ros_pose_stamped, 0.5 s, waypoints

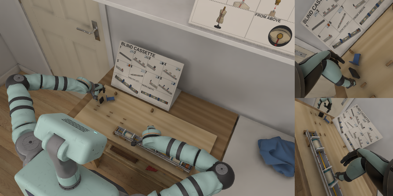R 441 -80 128, 0 0 -100, 90 43 0, 30, tips 13 18 104, 18 60 105, 4 61 105. L 568 328 75, 0 0 -100, -100 -2 0, 38, tips 13 -4 104, 13 -73 105, 5 -37 62. Base. Camera -39 -340 1128, 54 31 -78, 50 -87 0
right_pose: {position: {x: 0.4411, y: -0.0800, z: 0.1279}, orientation: {x: 0.535, y: 0.845, z: 0.001, w: 0.001}}
right_gripper: {position: 0.0297}
right_thumb: {thumb_x: 0.0126, thumb_y: 0.0182, thumb_z: 0.1045}
right_index: {index_x: 0.0179, index_y: 0.0604, index_z: 0.1054}
right_middle: {middle_x: 0.0038, middle_y: 0.0607, middle_z: 0.1051}
left_pose: {position: {x: 0.5681, y: 0.3278, z: 0.0754}, orientation: {x: 0.713, y: -0.701, z: -0.002, w: 0.001}}
left_gripper: {position: 0.0380}
left_thumb: {thumb_x: 0.0128, thumb_y: -0.0044, thumb_z: 0.1045}
left_index: {index_x: 0.0129, index_y: -0.0735, index_z: 0.1054}
left_middle: {middle_x: 0.0051, middle_y: -0.0365, middle_z: 0.0623}
base: {forward: 0.0000, left: 0.0000, turn_left: 0.000}

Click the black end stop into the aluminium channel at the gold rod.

right_gripper: {position: 0.0299}
right_thumb: {thumb_x: 0.0127, thumb_y: 0.0187, thumb_z: 0.1046}
right_index: {index_x: 0.0177, index_y: 0.0601, index_z: 0.1053}
left_pose: {position: {x: 0.5688, y: 0.3265, z: 0.0572}, orientation: {x: 0.714, y: -0.701, z: -0.003, w: 0.001}}
left_gripper: {position: 0.0260}
left_thumb: {thumb_x: 0.0128, thumb_y: -0.0154, thumb_z: 0.1045}
left_index: {index_x: 0.0129, index_y: -0.0626, index_z: 0.1054}
left_middle: {middle_x: 0.0048, middle_y: -0.0365, middle_z: 0.0610}
base: {forward: 0.0000, left: -0.0002, turn_left: 0.000}
